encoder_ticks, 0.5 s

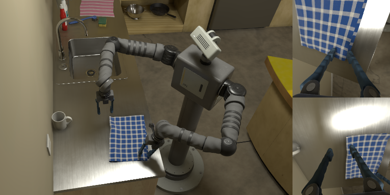R joints 105 53 -101 96 -117 110 134, 544 -320 117, 0 -1 -100, -79 61 0, 60. L joints 88 28 -95 103 -129 82 -79, 560 22 26, 27 -21 -94, -69 64 -34, 41. Camera 1343 523 1567, -55 -38 -75, -64 76 8
3242,2656,895,3143,720,3297,3572,60,3049,2368,972,3217,581,2981,1154,41

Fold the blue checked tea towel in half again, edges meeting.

3242,2656,895,3143,720,3297,3572,60,3055,2368,974,3218,582,2986,1157,41
